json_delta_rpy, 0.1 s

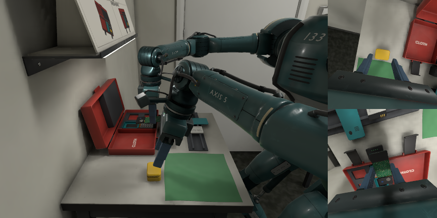R 534 -41 59, -1 0 -100, 0 100 0, 43. L 503 184 69, 34 0 -94, 0 -100 0, 54. Base. Camera 479 592 378, 2 -91 -42, -100 -2 -1

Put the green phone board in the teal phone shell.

{"right": {"position": {"x": 10.3, "y": -4.8, "z": -1.2}, "grip": 0.31}}
